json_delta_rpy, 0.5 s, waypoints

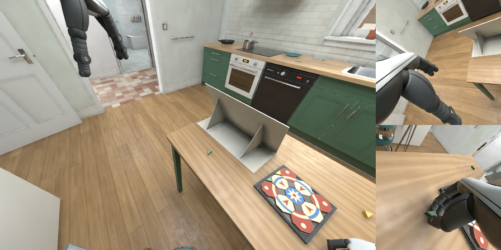R 247 -413 19, 0 0 -100, 40 92 0, 9, tips 15 34 124, 24 59 125, 6 57 126. L 401 236 469, 0 0 -100, -100 0 0, 96, tips 15 12 123, 21 -106 124, 4 -106 125. Base. Camera 154 16 542, 73 14 -67, 19 -98 0

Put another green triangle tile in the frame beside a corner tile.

{"right": {"position": {"x": 0.1, "y": 0.0, "z": 14.9}, "rotation": {"roll": 0.2, "pitch": 0.0, "yaw": -0.3}, "grip": 0.00, "thumb": {"thumb_x": 0.8, "thumb_y": 9.6, "thumb_z": -2.6}, "index": {"index_x": -1.1, "index_y": -4.3, "index_z": -0.8}, "middle": {"middle_x": 0.1, "middle_y": -4.5, "middle_z": -2.1}}, "left": {"position": {"x": 0.1, "y": 0.0, "z": 0.0}, "rotation": {"roll": -0.1, "pitch": 0.1, "yaw": 0.0}}, "base": {"forward": 0.2, "left": 0.2, "turn_left": 0.0}}
